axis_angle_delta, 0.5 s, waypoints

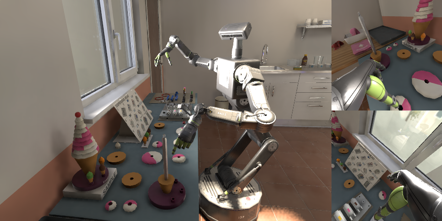R 472 -344 442, -1 18 -98, 100 10 1, 96, tips 15 -12 123, 21 106 124, 4 106 125, -13 107 122, -28 104 102. L 496 403 119, 38 -19 -91, -47 -88 -1, 67, tips 15 9 124, 15 -102 125, 6 -43 74, -10 -40 66, -21 -39 60. Base. Camera 634 1272 648, -9 -93 -35, -99 11 -4

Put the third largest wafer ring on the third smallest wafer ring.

right position: 0.0 -0.1 0.0; rotation: 0.93 -0.36 0.02 0.1; thumb: 0.0 0.0 0.0; index: 0.0 0.0 0.0; middle: 0.0 0.0 0.0; ring: 0.0 0.0 0.0; little: 0.0 0.0 0.0
left position: 2.4 -19.4 0.3; rotation: -0.03 0.01 -1.00 25.7; gripper: 6.7; thumb: -0.1 0.0 -0.1; index: 0.0 0.0 0.0; middle: 0.0 0.0 0.0; ring: 0.0 0.0 0.0; little: 0.0 0.0 0.0
base: 0.0 0.0 0.0
